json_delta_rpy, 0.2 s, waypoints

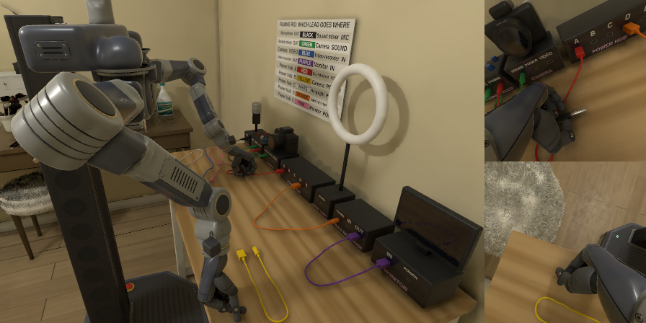R 252 -495 25, 61 -35 -71, -77 -3 -64, 0, tips 30 55 118, 19 39 120, 6 45 63, -10 43 56, -22 42 51. L 455 115 -3, -1 -25 -97, -98 -17 5, 7, tips 18 -31 106, 18 -63 107, 6 -43 74, -10 -40 66, -21 -39 60. Base. Camera 131 -900 567, 27 87 -43, 96 -29 0

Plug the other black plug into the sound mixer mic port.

{"right": {"position": {"x": 0.0, "y": 0.2, "z": 0.1}, "rotation": {"roll": -0.1, "pitch": 0.0, "yaw": 0.0}, "thumb": {"thumb_x": -8.4, "thumb_y": 21.7, "thumb_z": -13.3}, "index": {"index_x": 5.6, "index_y": -24.1, "index_z": -17.8}, "middle": {"middle_x": 0.0, "middle_y": -0.2, "middle_z": 0.2}, "ring": {"ring_x": -0.7, "ring_y": 0.1, "ring_z": -0.7}, "little": {"little_x": 0.7, "little_y": 0.2, "little_z": 0.6}}, "left": {"position": {"x": -0.3, "y": 2.7, "z": -1.4}, "rotation": {"roll": 0.2, "pitch": 0.3, "yaw": 0.2}, "grip": 0.07, "thumb": {"thumb_x": 0.0, "thumb_y": 0.5, "thumb_z": -0.1}, "index": {"index_x": -0.4, "index_y": 0.8, "index_z": 0.4}, "middle": {"middle_x": -0.1, "middle_y": 0.3, "middle_z": 0.2}, "ring": {"ring_x": 0.0, "ring_y": 0.0, "ring_z": 0.2}, "little": {"little_x": 0.2, "little_y": 0.0, "little_z": 0.0}}}
